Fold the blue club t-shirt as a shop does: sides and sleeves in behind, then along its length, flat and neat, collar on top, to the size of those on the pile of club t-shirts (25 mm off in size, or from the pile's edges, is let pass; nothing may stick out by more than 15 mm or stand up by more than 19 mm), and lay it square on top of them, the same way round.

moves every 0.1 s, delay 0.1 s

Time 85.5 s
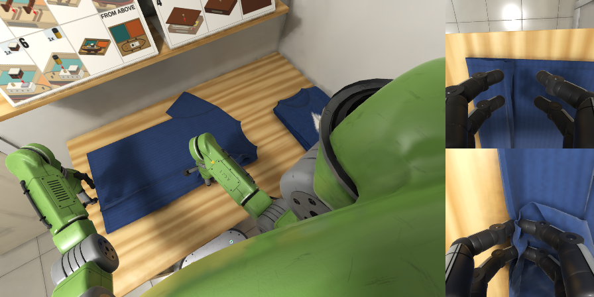C562 R488707328500600500455500589000t518491644i518506643m482507643r482493644e538639269 L382687303504600492456509589038t519527646i518473647m482473646r482527646e429630249

R501492500
R501492501
R501492501
R501492500
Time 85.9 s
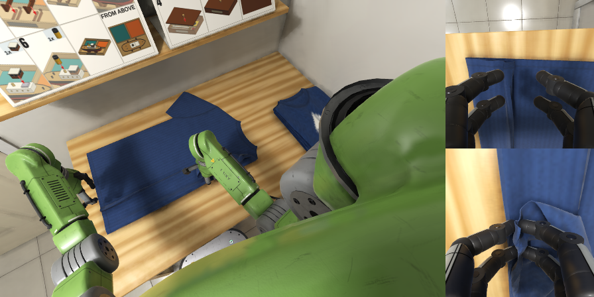C562 R488704328500600500455500589000t518491644i518506643m482507643r482493644e538639269 L382687303504600492456509589038t519527646i518473647m482473646r482527646e429630249

R501493500
R501495500
hold
hold
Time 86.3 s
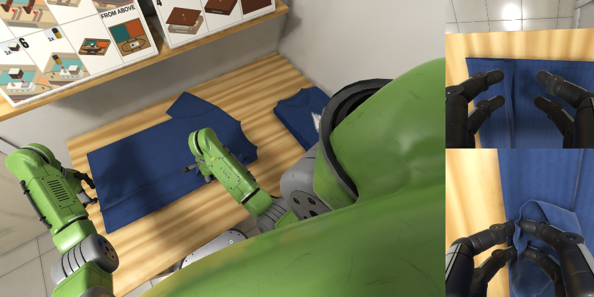C562 R489701328500600500455500589000t518491644i518506643m482507643r482493644e538638269 L382687303504600492456509589038t519527646i518473647m482473646r482527646e429630249

R501500499
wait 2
R501493505500502500500
R501487511500504500500
R500485513500504500500
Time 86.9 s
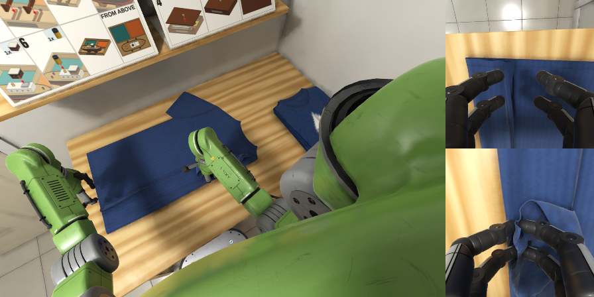C562 R489700329500600500456500590000t518491644i518506643m482507643r482493644e538638270 L382687303504600492456509589038t519527646i518473647m482473646r482527646e429630249

R500486513500504500500
R500487514500505500500
R500488514500505500500
R500490514501504500500
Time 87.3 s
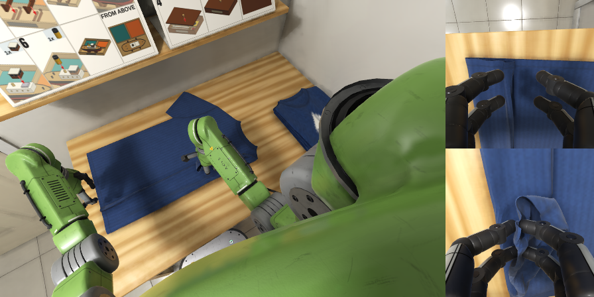C563 R489695335500600500462500592000t518491644i518506643m482507643r482493644e535637274 L382687303504600492456509589038t519527646i518473647m482473646r482527646e429630249

R501492515501504500500
R501495516500505500500
R500496516500505500500
R500498516500506500500
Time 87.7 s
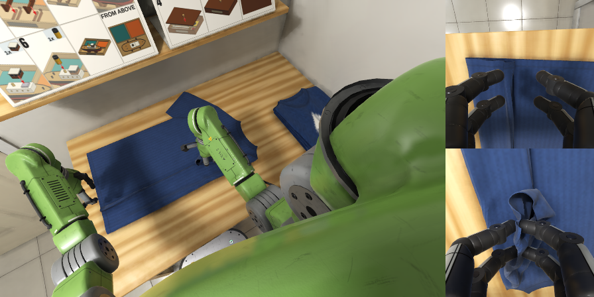C562 R489691342500600500469500595000t518491644i518506643m482507643r482493644e532636279 L382686303504600492456509589038t519527646i518473647m482473646r482527646e429630249

R500499516500507500500
R500500516500507500500
R500501517501507500500
R500502518501507500500
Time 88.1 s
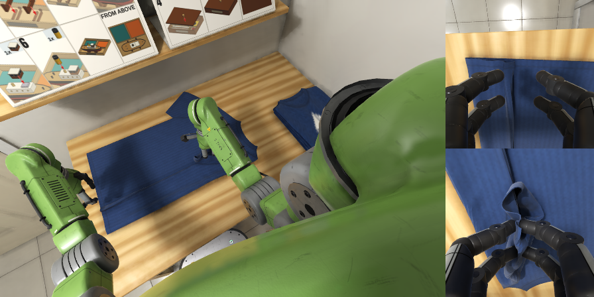C563 R489690350500600499479501598000t518491644i518506643m482507643r482493644e529635284 L382687303504600492456509589038t519527646i518473647m482473646r482527646e429630249

R501502518500507500500
R501503518500507500500
R500504519501507500500
R500505519501507500500
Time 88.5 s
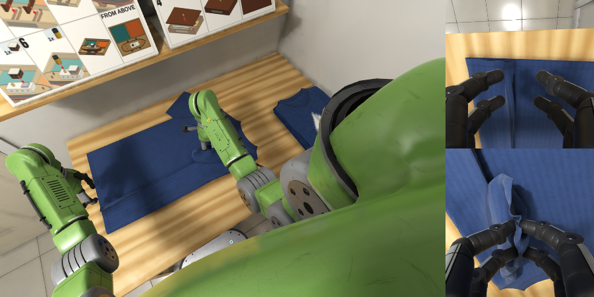C563 R489692358500600499489501599000t518491644i518506643m482507643r482493644e526634291 L382687303504600492456509589038t519527646i518473647m482473646r482527646e429630249

R500506519501507500500
R500508520501507501500
R500509520500507501500
R500508517500506500500
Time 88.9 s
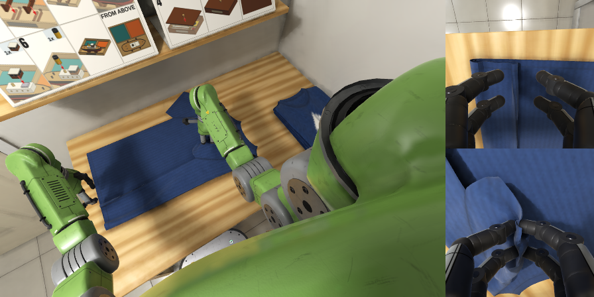C563 R488695367500600500500500600000t518491644i518506643m482507643r482493644e524633298 L382687303504600492456509589038t519527646i518473647m482473646r482527646e429630248

R500508515501505500500
R500507513501505500500
R501504508
hold
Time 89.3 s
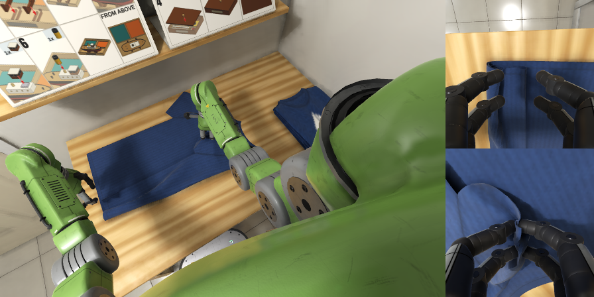C563 R488699374500600500508500600000t518491644i518506643m482507643r482493644e521631304 L382687303504600492456509589038t519527646i518473647m482473646r482527646e429630248

hold
hold
hold
hold
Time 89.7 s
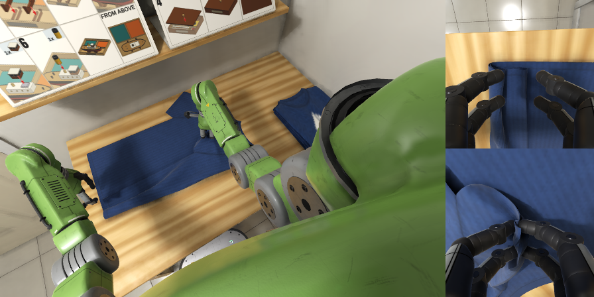C563 R488700375500600500509500600000t518491644i518506643m482507643r482493644e521631305 L382686303504600492456509589038t519527646i518473647m482473646r482527646e429630248

L503505500
L505511501501500501500t500499500i500501500m500501500r500499500
L506513501502500501500t500500501m500500501r500499500
L506512500502500501500t500500501m500500501r500500501
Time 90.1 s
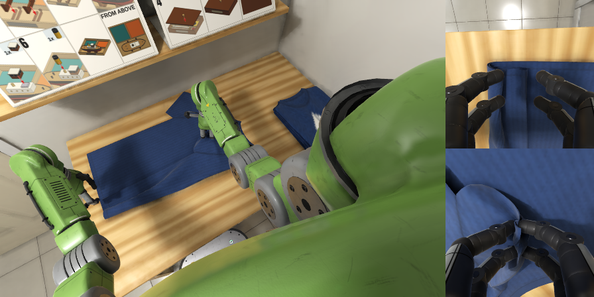C563 R488700375500600500509500600000t518491644i518506643m482507643r482493644e521631305 L383689303504600493455508589038t519527646i518473647m482473646r482527646e430631248

L506512500502500501500t500501500m500499500r500501500
L506512500502500501500t500500499m500500499
L506513500502500501500
L506513501502500501500t500499500m500501500r500499500
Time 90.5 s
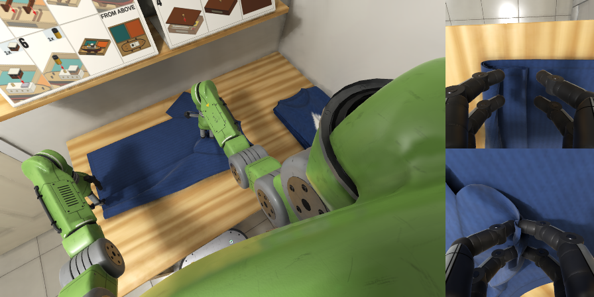C563 R488700375500600500509500600000t518491644i518506643m482507643r482493644e521631305 L385695304502600495455505589037t519527647i518474647m482473647r482527647e432633246

Re500508501 L506512501502500501500e502501499
L506512500502500501500
L507512500503500502500
L506511501
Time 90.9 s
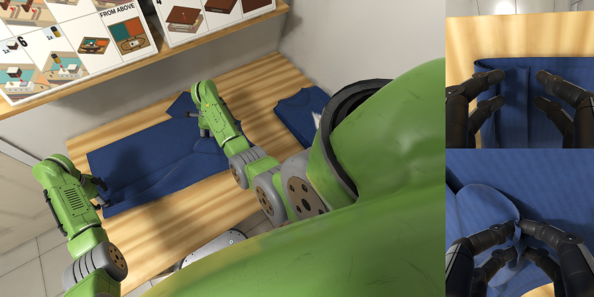C563 R488699375500600500509500600000t518491644i518506643m482507643r482493644e521632305 L388700305501600498455503589036t519526647i518474647m482474647r482526647e434633244

L504507500
hold
hold
hold
L500502499
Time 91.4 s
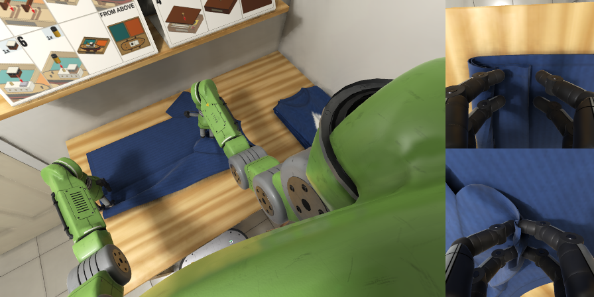C563 R488699375500600500509500600000t518491644i518506643m482507643r482493644e521632305 L389703305500600500455500589036t519526647i518474647m482474647r482526647e435634243

L501506499
L501507499
L501507499
L501508499
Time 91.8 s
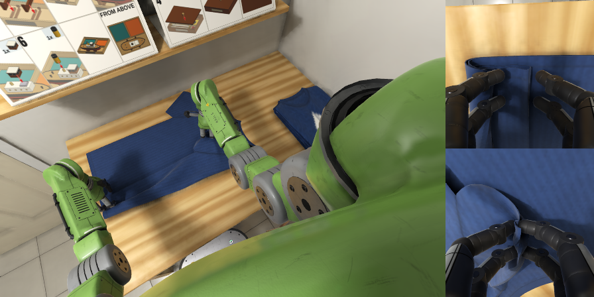C563 R488699375500600500509500600000t518491644i518506643m482507643r482493644e521632305 L389705305500600500455500589036t519526647i518474647m482474647r482526647e435635243

L501507499
hold
hold
L500500499t500497500i500503500m500503500r500497500
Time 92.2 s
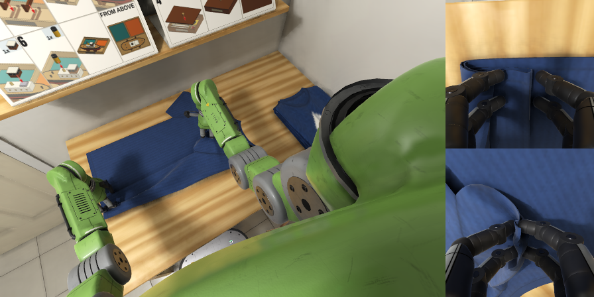C563 R488699375500600500509500600000t518491644i518506643m482507643r482493644e521632305 L389708305500600500455500589036t519526647i518474647m482474647r482526647e435635244

Lt500496499i500506499m500506499r500494499
Lt500498500i500502500m500502500r500498500
hold
Lt500498500i500502500m500502500r500499500
Lt500496499i500506499m500506499r500494499
Lt500489497i500516495m500517495r500483495
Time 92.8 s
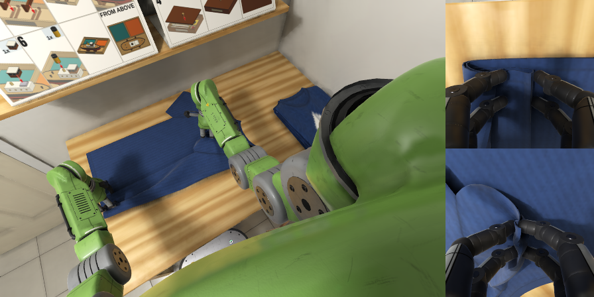C563 R488699375500600500509500600000t518491644i518506643m482507643r482493644e521632305 L389708305500600500455500589030t519523646i518477646m482477646r482523646e435635244

Lt500483494i500525490m500525490r500475490
Lt500484494i500522490m500523490r500477490
Lt500491497i500512496m500513495r500488495
Lt500495499i500507498m500510497r500490497
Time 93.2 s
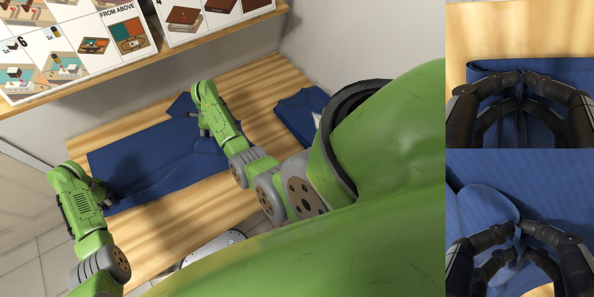C563 R488699375500600500509500600000t518491644i518506643m482507643r482493644e521632305 L389708305500600500455500589001t519510643i518494641m482491642r482508642e435635244

Li500507498r500491497
Lt500492497i500511496m500513495r500487495
Lt500487494i500517492m500520490r500480491
Lt500484492i500521488m500524487r500476487
Lt500478488i500528483m500531481r500470481
Lt500478488i500529482m500532480r500469480
Lt500478487i500529481m500532479
Lt500477487m500533479r500468480
Li500529481
hold
Li500531480
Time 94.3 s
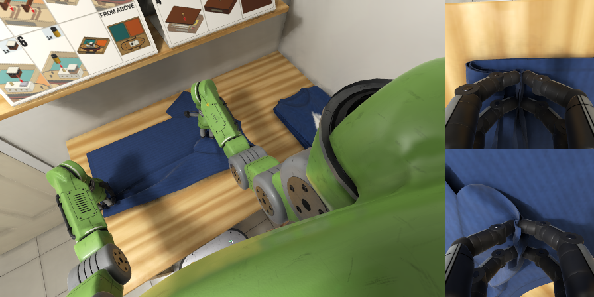C563 R488699375500600500509500600000t518491644i518506643m482507643r482493644e521632305 L389708305500600500455500589000t519509644i518494643m482492644r482508643e435635244

Lr500467479
hold
Lt500477486
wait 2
R498497495500499500500 L502496497
R495494491500498500500 L502492495
R495493490500497500500 L502491494
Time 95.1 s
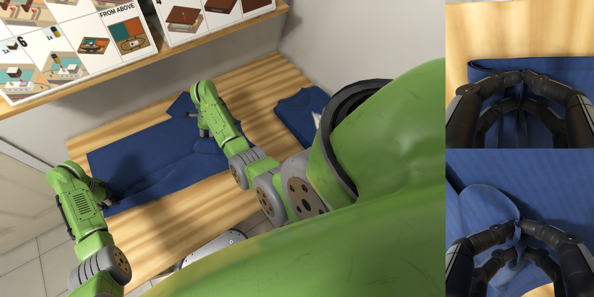C563 R488698373500600500508500600000t518491644i518506643m482507643r482493644e521632304 L390707304500600500455500589000t519509644i518495643m482492644r482508644e435635243

R495493490500497500500 L502490494
R495494490500498500500 L502491494
R494494490500498500500 L502491494
R494494490500497500500 L502491495
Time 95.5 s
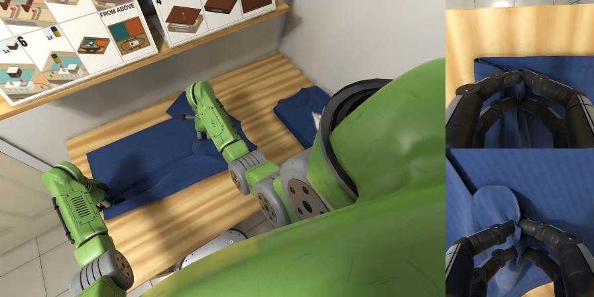C563 R485695370500600500505500600000t518491644i518506643m482507643r482493644e521633302 L390704302500600500455500589000t519509644i518495643m482492644r482508644e437635241

R495494490500497500500 L502491495
hold
R500499497 L502498498
hold
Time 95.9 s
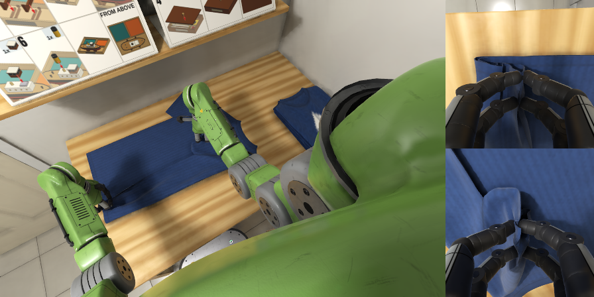C563 R483693367500600501501499600000t518491644i518506643m482507643r482493644e521634299 L391700301500600500455500589000t519509644i518495643m482492644r482508644e438635239

hold
L500500499
hold
hold
hold
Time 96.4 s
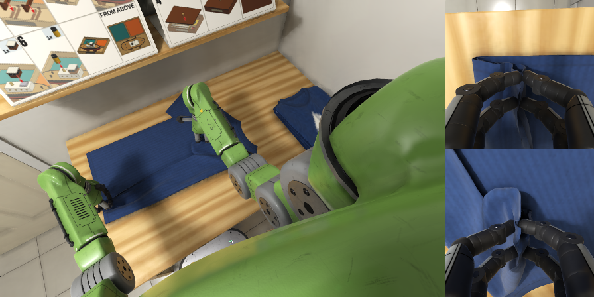C563 R483694367500600500501500600000t518491644i518506643m482507643r482493644e521634299 L391701301500600500455500589000t519509644i518495642m482491644r482508644e438635239

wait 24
R501491491500499501500 L503494493
R502482482500498501500 L505488486
R503480478500498500500 L505486483
R503481479 L505488483
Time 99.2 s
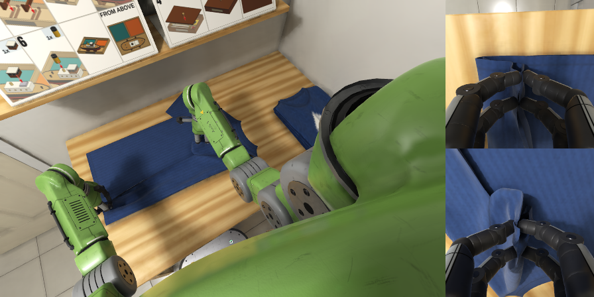C563 R484690363499600501499499600000t518491644i518506643m482507643r482493644e523634296 L392698297500600500455500589000t519509644i518495642m482491644r482508644e440635236

R503482480499499500500 L505490484
R503484480499498500500 L505491485
R503487481 L505493486
R504489481499498499500 L505495486500500500500
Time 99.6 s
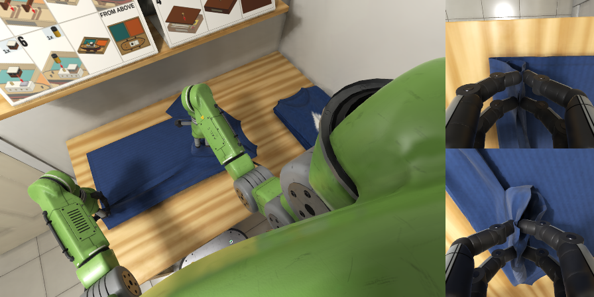C562 R484682355499600501497499600000t518491644i518506643m482507643r482493644e525635290 L394694291500600500455500589000t519509644i518495642m482491644r482508644e443636232

R505490481 L506497485
R505490481500498500500 L506499485
R506491481500498500500 L506499486
R506492482 L506499486
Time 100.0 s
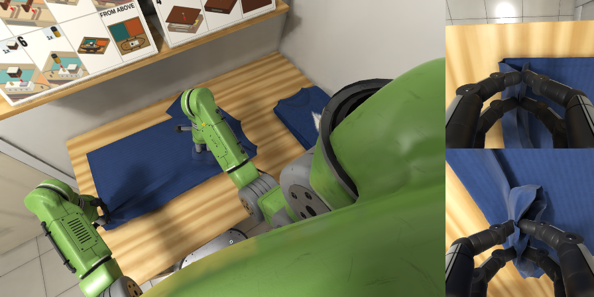C563 R486678348500600500495500600000t518491644i518506643m482507643r482493644e528635284 L396692286500600500455500589000t519509644i518495642m482491644r482508644e447636227

R506492482499498500500 L505499486
R506493482 L505499487
R506494482500498500500 L506499487
R507495483500498500500 L506499487
